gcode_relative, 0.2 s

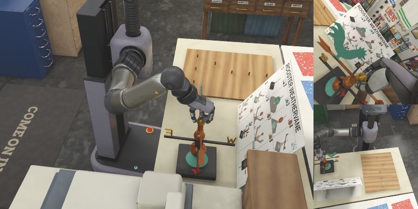R 426 -468 1021, -1 1 -100, 99 17 0, 17, tips 13 18 105, 12 57 105, 5 38 60, -8 35 52. Base. Camera 486 -1252 1799, -19 71 -67, 97 25 -1

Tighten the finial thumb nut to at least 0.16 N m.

G91 G1 X0.0 Y0.0 Z0.0 A0.0 B0.0 C0.0 S15.5
M100 (thumb) -10.5 3.4 0.0
M100 (index) 9.7 -3.3 0.0
